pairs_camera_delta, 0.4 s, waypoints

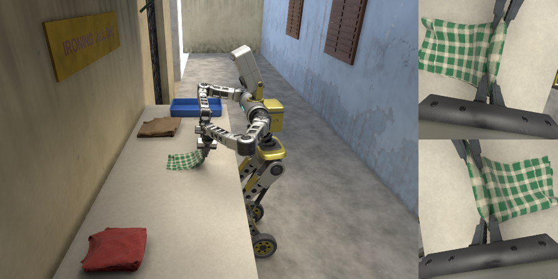R -39 36 1793, -6 99 13, -99 -5 -13, 8. L -25 91 1683, -12 70 70, 99 3 13, 7. Base. Camera 923, -1 -89 -45

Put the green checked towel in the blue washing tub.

R: position x=-53 y=-127 z=-55 rotation rx=-0.4 ry=-1.8 rz=+3.4 grip=-2 | L: position x=-55 y=-127 z=-54 rotation rx=-0.4 ry=-1.7 rz=+3.5 grip=-1 | base forward=+0 left=+0 turn_left=+0.0
